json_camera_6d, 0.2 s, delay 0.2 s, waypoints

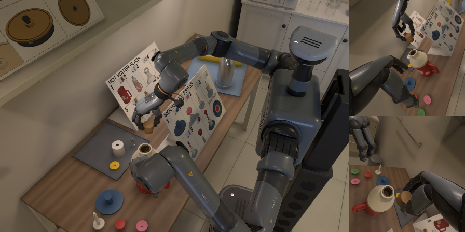R -96 33 1006, -1 71 71, -98 13 -14, 31, tips 16 22 123, 26 70 125, 6 69 124, -13 41 62. L -82 203 856, 0 70 71, 48 62 -62, 85, tips 17 4 123, 28 -98 125, 6 -97 125, -13 -40 67. Base. Camera 1055, 0 -71 -71
{"right": {"position": [-0.096, 0.033, 1.006], "rotation": [0.192, 0.693, -0.695, -0.981, 0.132, -0.140], "gripper": 0.031, "thumb": [0.016, 0.022, 0.123], "index": [0.026, 0.070, 0.125], "middle": [0.006, 0.069, 0.124], "ring": [-0.013, 0.041, 0.062]}, "left": {"position": [-0.082, 0.203, 0.856], "rotation": [0.878, -0.340, 0.335, 0.478, 0.623, -0.619], "gripper": 0.085, "thumb": [0.017, 0.004, 0.123], "index": [0.028, -0.098, 0.125], "middle": [0.006, -0.097, 0.125], "ring": [-0.013, -0.040, 0.067]}, "base": [0.000, 0.000, 0.000]}

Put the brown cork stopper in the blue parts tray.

{"right": {"position": [-0.068, -0.050, 1.060], "rotation": [-0.030, 0.706, -0.707, -1.000, -0.023, 0.019], "gripper": 0.016, "thumb": [0.020, 0.047, 0.116], "index": [0.025, 0.055, 0.121], "middle": [0.006, 0.056, 0.120], "ring": [-0.013, 0.041, 0.058]}, "left": {"position": [-0.087, 0.184, 0.875], "rotation": [0.979, -0.145, 0.141, 0.203, 0.692, -0.693], "gripper": 0.085, "thumb": [0.017, 0.004, 0.124], "index": [0.028, -0.097, 0.125], "middle": [0.006, -0.097, 0.125], "ring": [-0.013, -0.040, 0.067]}, "base": [0.000, 0.000, 0.000]}
